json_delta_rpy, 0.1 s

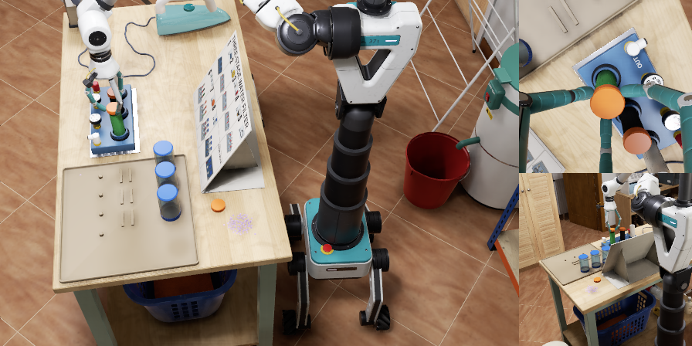R -54 -737 1018, 0 0 -100, -82 -57 0, 38, tips 0 -23 199, 23 14 199, -22 14 199. Base. Camera 1321 -378 2414, -62 4 -78, 5 100 1

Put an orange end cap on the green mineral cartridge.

{"arm": {"position": {"x": 0.4, "y": 0.2, "z": -2.6}, "grip": 0.13}}
